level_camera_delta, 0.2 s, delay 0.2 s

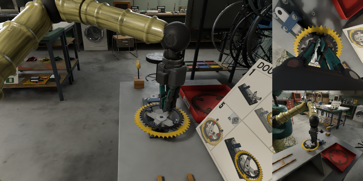R 114 343 522, 0 100 0, 59 0 -81, 8. Base. Camera 1312, 0 48 87, 100 0 0

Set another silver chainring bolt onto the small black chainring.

R497500508500565500499 B500500500
